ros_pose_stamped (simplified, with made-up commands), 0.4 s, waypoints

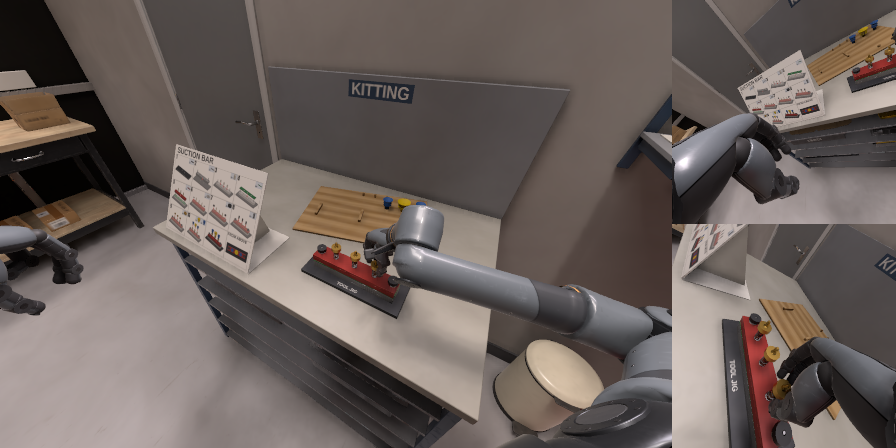R 500 -243 953, -1 0 -100, 100 -3 -1, 31, tips 17 23 124, 26 70 124, 6 71 125, -13 40 66. L 449 300 1129, 0 0 -100, -96 29 0, 32, tips 17 -22 124, 26 -71 124, 6 -71 124, -13 -40 67. Base. Head -17 38. Camera 131 -26 1413, 75 -23 -62, -29 -96 0
right_pose: {position: {x: 0.4998, y: -0.2430, z: 0.9525}, orientation: {x: -0.718, y: -0.696, z: 0.004, w: 0.003}}
right_gripper: {position: 0.0313}
right_thumb: {thumb_x: 0.0170, thumb_y: 0.0227, thumb_z: 0.1238}
right_index: {index_x: 0.0257, index_y: 0.0703, index_z: 0.1241}
right_middle: {middle_x: 0.0056, middle_y: 0.0707, middle_z: 0.1248}
right_ring: {ring_x: -0.0131, ring_y: 0.0401, ring_z: 0.0658}
left_pose: {position: {x: 0.4492, y: 0.2999, z: 1.1292}, orientation: {x: 0.596, y: -0.803, z: 0.002, w: 0.001}}
left_gripper: {position: 0.0322}
left_thumb: {thumb_x: 0.0166, thumb_y: -0.0222, thumb_z: 0.1236}
left_index: {index_x: 0.0257, index_y: -0.0708, index_z: 0.1243}
left_middle: {middle_x: 0.0056, middle_y: -0.0712, middle_z: 0.1241}
left_ring: {ring_x: -0.0131, ring_y: -0.0400, ring_z: 0.0667}
base: {forward: 0.0000, left: 0.0000, turn_left: 0.000}
head: {pan: -0.295, tilt: 0.671}

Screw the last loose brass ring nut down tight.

right_pose: {position: {x: 0.4991, y: -0.2437, z: 0.9533}, orientation: {x: -0.369, y: -0.929, z: 0.003, w: 0.003}}
right_gripper: {position: 0.0317}
right_thumb: {thumb_x: 0.0171, thumb_y: 0.0227, thumb_z: 0.1238}
right_index: {index_x: 0.0257, index_y: 0.0713, index_z: 0.1251}
right_middle: {middle_x: 0.0056, middle_y: 0.0706, middle_z: 0.1248}
right_ring: {ring_x: -0.0131, ring_y: 0.0401, ring_z: 0.0668}
left_pose: {position: {x: 0.4502, y: 0.3005, z: 1.1287}, orientation: {x: 0.596, y: -0.803, z: 0.002, w: 0.000}}
left_gripper: {position: 0.0321}
left_thumb: {thumb_x: 0.0168, thumb_y: -0.0220, thumb_z: 0.1236}
left_index: {index_x: 0.0260, index_y: -0.0707, index_z: 0.1243}
left_middle: {middle_x: 0.0056, middle_y: -0.0710, middle_z: 0.1241}
left_ring: {ring_x: -0.0132, ring_y: -0.0401, ring_z: 0.0659}
